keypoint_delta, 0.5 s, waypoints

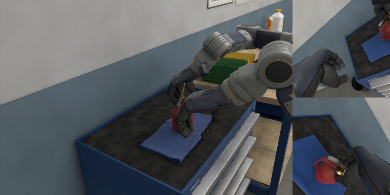R 106 387 799, 5 99 13, -95 1 32, 31, tips 15 24 124, 21 68 126, 4 71 126, -12 62 122, -28 64 109. L 102 321 498, -15 99 9, 85 17 -49, 20, tips 15 -29 124, 21 -64 125, 4 -65 125, -13 -65 122, -28 -66 109. Camera 515, -3 41 91, 100 6 0

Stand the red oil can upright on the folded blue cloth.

R500510500485500505513499496t501522494i499487497m500490497r500500500l500500500 L500500500504500497497499502t500500500i500500500r500501500l500500500
